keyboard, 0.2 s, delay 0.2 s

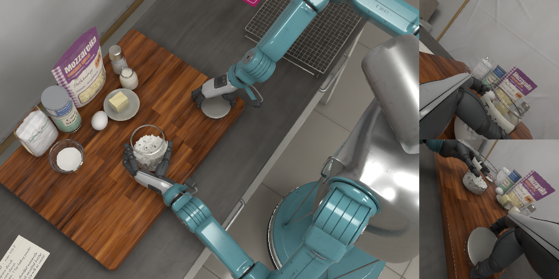R 19 1340 656, 0 100 0, -100 0 1, 79, tips 14 -2 125, 21 92 126, 4 92 125. L -162 1281 501, -11 8 99, 99 0 11, 95, tips 16 14 122, 21 -100 126, 4 -93 127. Camera 1395, 0 93 38, 100 0 0

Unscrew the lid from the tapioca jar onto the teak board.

R> x15 L> x15
